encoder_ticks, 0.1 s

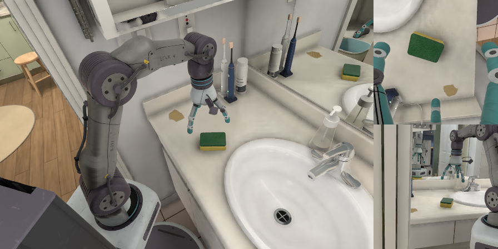R joints 35 17 87 76 -128, 342 -200 985, 0 0 -100, -4 100 0, 119, tips 0 -69 123, 59 34 123, -59 34 123. Torso joints 513. Camera -135 -347 1446, 66 29 -69, 29 -95 -12
2451,2246,3037,2910,592,119,0,-69,123,59,34,123,-59,34,123,513

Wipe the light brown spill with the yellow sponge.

2447,2296,3032,2864,556,119,0,-69,123,59,34,123,-59,34,123,513
